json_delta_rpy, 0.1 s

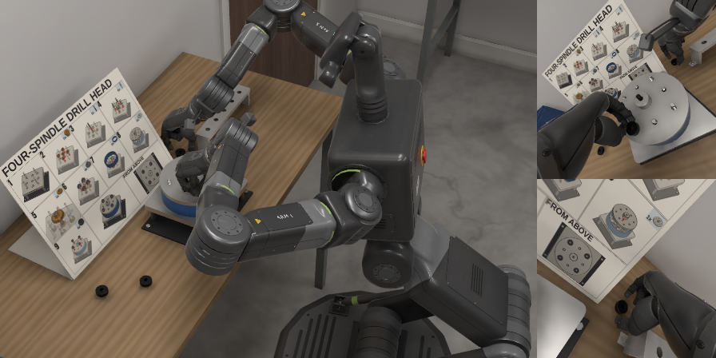R 544 -113 27, 0 0 -100, 99 -17 0, 24, tips 15 20 124, 15 74 126, 7 43 74, -10 40 66, -22 39 59. L 413 122 131, 1 0 -100, -98 18 -1, 0, tips 4 -50 118, 25 -58 127, 7 -56 127, -10 -43 55, -22 -42 50. Camera -45 1357 1391, 17 -71 -68, -97 -23 0

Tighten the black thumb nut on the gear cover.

{"left": {"position": {"x": -0.3, "y": 0.7, "z": 2.2}, "thumb": {"thumb_x": -0.8, "thumb_y": 2.4, "thumb_z": 1.3}, "index": {"index_x": 0.7, "index_y": -1.2, "index_z": 0.9}, "middle": {"middle_x": 0.0, "middle_y": -1.0, "middle_z": 1.1}}}
